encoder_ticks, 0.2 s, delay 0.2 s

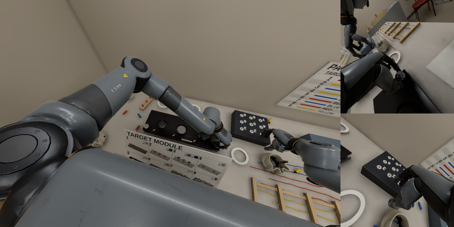R joints 38 104 -90 118 -2 -17 102, 451 -399 107, 0 1 -100, 100 2 0, 52, tips 17 12 124, 27 81 124, 6 81 125, -13 40 67. L joints 79 20 -106 98 74 -21 -1, 385 -173 60, 0 0 -100, 16 99 0, 13, tips 15 -26 123, 25 -66 124, 6 -44 70, -13 -40 62. Torso joints 744. Base. Head 17 57. Camera 117 21 685, 52 16 -84, 29 -96 0
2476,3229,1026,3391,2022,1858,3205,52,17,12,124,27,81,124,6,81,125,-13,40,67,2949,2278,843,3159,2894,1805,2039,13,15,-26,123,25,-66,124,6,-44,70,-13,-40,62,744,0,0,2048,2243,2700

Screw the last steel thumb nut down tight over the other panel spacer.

2473,3226,1027,3386,2016,1859,3211,52,17,13,124,27,81,124,6,81,125,-13,40,68,2903,2226,966,3037,3243,1609,1480,0,18,-33,122,24,-59,123,6,-44,66,-13,-40,59,746,0,0,2048,2243,2700
